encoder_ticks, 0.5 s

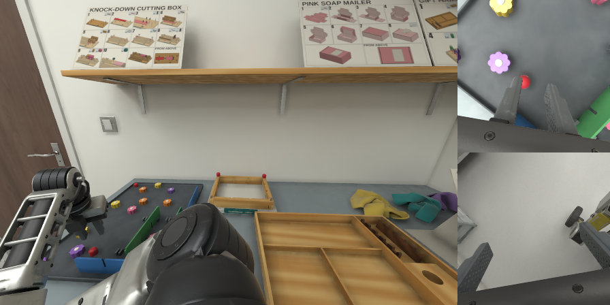R joints 146 53 -123 120 -51 116 -169, 272 -289 252, -32 -34 -88, -73 68 0, 110. L joints -58 -4 123 104 -122 106 7, -281 516 81, -8 28 -96, 96 29 0, 30. Torso joints 389. Base. Head 80 18. Camera 56 92 447, 17 94 -31, 98 -17 0
3705,2653,650,3414,1466,3362,126,110,1392,1999,3448,3230,663,3255,2126,30,389,0,0,2048,2958,2252

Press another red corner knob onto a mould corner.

3704,2654,650,3415,1466,3362,126,110,1398,1990,3453,3213,654,3257,2107,30,390,0,0,2048,2957,2252
